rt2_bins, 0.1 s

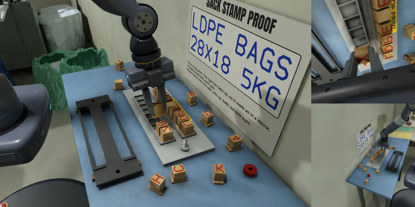R 482 -56 83, 15 -15 -98, 97 21 11, 25. Camera 387 -552 460, 15 80 -59, 98 -18 -1

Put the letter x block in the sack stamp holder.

0 128 128 122 127 128 128 223
